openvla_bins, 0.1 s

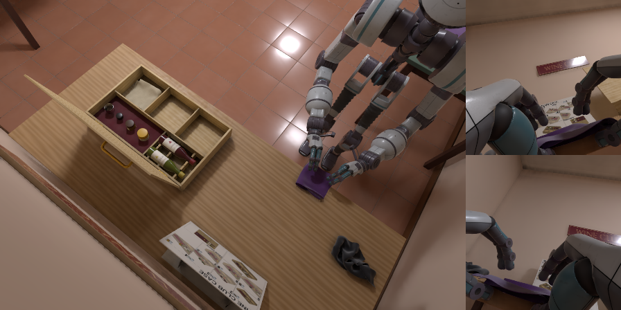R 397 60 1495, -17 99 2, -21 -1 -98, 43, tips 22 27 153, 30 89 154, 6 92 154. L 474 117 1476, -85 50 18, 21 2 98, 42, tips 22 -28 153, 30 -89 154, 6 -92 154. Base. Camera 2197, 8 -40 -91

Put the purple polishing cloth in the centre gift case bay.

128 127 128 128 128 128 84 129 129 128 128 127 128 128 128 128 128 128 128 128 128 128 85 128 127 127 128 129 127 128 129 127 128 128 128
